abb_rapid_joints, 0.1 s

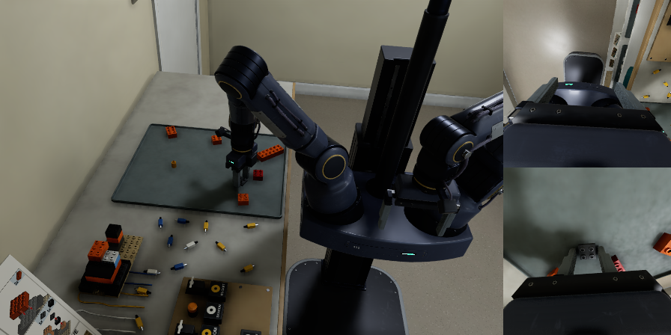R joints 58 22 -72 134 61 38 -60, -60 -429 17, 0 0 -100, -91 42 0, 42. L joints -42 20 10 100 -16 77 58, 308 -21 264, 0 0 -100, 0 -100 0, 110. Torso joints 480. Base. Camera 945 -304 906, -77 -7 -64, -12 99 4
T_ROB_R: MoveAbsJ [57.7,22.3,-71.6,133.6,61.5,37.9,-60.1], vmax, fine, tool0;
T_ROB_R: g_MoveTo 41.6;
T_ROB_L: MoveAbsJ [-42.3,19.9,9.8,99.8,-15.9,77.3,57.8], vmax, fine, tool0;
T_ROB_L: g_MoveTo 110.0;
Set_torso [480.5];
Set_base [0.0,0.0,0.0];

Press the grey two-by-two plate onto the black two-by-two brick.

T_ROB_R: MoveAbsJ [57.1,23.0,-72.0,133.2,61.1,38.0,-58.6], vmax, fine, tool0;
T_ROB_R: g_MoveTo 1.6;
